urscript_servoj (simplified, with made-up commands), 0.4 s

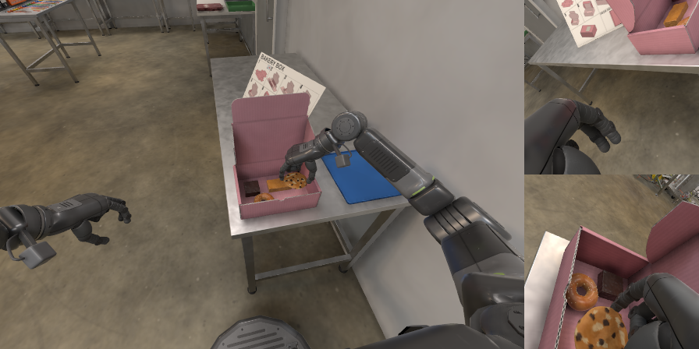R joints 46 45 -37 94 82 -78 -39, 482 -211 912, 0 0 -100, 35 94 0, 45, tips 16 7 124, 16 89 126, 6 45 63, -10 43 56, -22 42 51. L joints 43 83 -50 128 73 -46 12, 387 270 952, 7 -5 -100, -81 57 -8, 41, tips 15 -19 125, 24 -75 125, 6 -75 126, -10 -40 66, -21 -40 59. Torso joints 312. Base. Head -12 46. Camera 83 -16 1402, 66 -14 -74, -21 -98 1
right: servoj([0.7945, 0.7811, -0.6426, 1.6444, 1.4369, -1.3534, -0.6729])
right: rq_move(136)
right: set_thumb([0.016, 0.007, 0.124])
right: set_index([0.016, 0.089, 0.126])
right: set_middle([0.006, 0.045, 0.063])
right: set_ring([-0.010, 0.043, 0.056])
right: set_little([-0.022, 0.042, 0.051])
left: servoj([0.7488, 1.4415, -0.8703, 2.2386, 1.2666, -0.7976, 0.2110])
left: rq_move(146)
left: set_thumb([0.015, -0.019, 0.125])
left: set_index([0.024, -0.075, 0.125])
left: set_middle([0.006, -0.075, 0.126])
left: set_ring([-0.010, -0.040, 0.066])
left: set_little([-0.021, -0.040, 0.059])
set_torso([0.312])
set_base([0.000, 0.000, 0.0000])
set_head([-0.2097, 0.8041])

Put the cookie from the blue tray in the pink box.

right: servoj([0.6959, 0.7491, -0.6673, 1.5676, 1.3919, -1.2470, -0.7736])
right: rq_move(176)
right: set_thumb([0.016, 0.020, 0.124])
right: set_index([0.016, 0.076, 0.126])
right: set_ring([-0.011, 0.043, 0.056])
right: set_little([-0.021, 0.041, 0.051])
left: rq_move(145)
left: set_index([0.024, -0.075, 0.126])
left: set_little([-0.022, -0.040, 0.059])
set_base([0.000, 0.000, 0.0001])
